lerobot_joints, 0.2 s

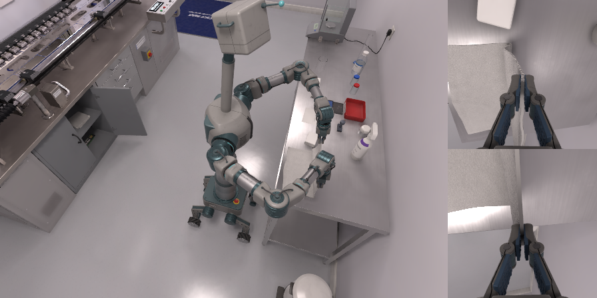R joints 102 34 -95 98 88 -84 -29, 541 -127 1048, 20 0 -98, 98 6 20, 3. L joints 111 39 -106 104 -87 78 -23, 521 163 1049, 20 1 -98, 98 5 20, 4. Torso joints 382. Base. Camera 256 -861 2213, -17 56 -81, 95 30 0
{"right_j1.pos": 102.3, "right_j2.pos": 33.8, "right_j3.pos": -95.2, "right_j4.pos": 98.1, "right_j5.pos": 88.3, "right_j6.pos": -84.4, "right_j7.pos": -28.9, "right_grip.pos": 3, "left_j1.pos": 111.2, "left_j2.pos": 38.9, "left_j3.pos": -106.2, "left_j4.pos": 104.2, "left_j5.pos": -86.9, "left_j6.pos": 78.5, "left_j7.pos": -22.8, "left_grip.pos": 4, "t1.pos": 382.1, "forward.pos": 0.0, "left.pos": 0.0, "turn_left.pos": 0.0}

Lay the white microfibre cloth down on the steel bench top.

{"right_j1.pos": 102.6, "right_j2.pos": 36.4, "right_j3.pos": -94.9, "right_j4.pos": 104.9, "right_j5.pos": 87.3, "right_j6.pos": -84.4, "right_j7.pos": -24.6, "right_grip.pos": 0, "left_j1.pos": 112.1, "left_j2.pos": 41.3, "left_j3.pos": -106.0, "left_j4.pos": 110.5, "left_j5.pos": -88.3, "left_j6.pos": 78.4, "left_j7.pos": -18.7, "left_grip.pos": 7, "t1.pos": 382.1, "forward.pos": 0.2, "left.pos": 0.0, "turn_left.pos": 0.0}
